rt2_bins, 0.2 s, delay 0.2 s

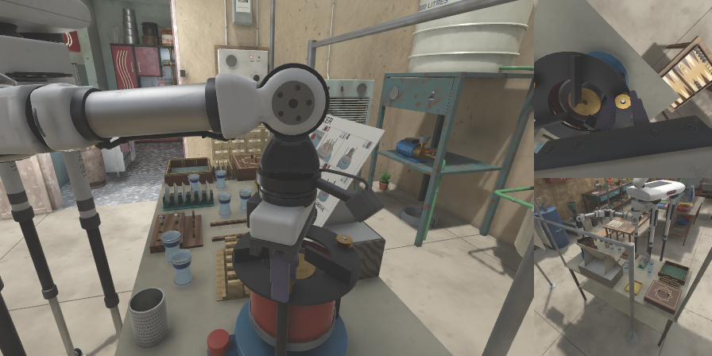R 832 -262 228, 1 0 -100, -18 -98 0, 24. Base. Camera 854 -536 471, -16 92 -35, 98 18 2

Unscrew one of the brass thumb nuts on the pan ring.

0 128 128 128 128 129 125 176 128 128 128
